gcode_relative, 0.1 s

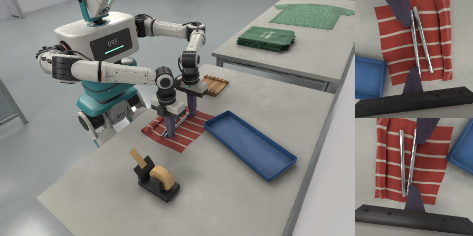R 538 -66 14, 0 0 -100, 99 11 0, 0. L 521 87 15, 1 0 -100, -99 -11 -1, 0. Base. Camera 1065 -519 659, -57 53 -63, 73 68 -8

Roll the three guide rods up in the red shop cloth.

T1 G91 G1 X-3.0 Y0.5 Z-0.1
T2 G91 G1 X-2.6 Y-0.3 Z0.0
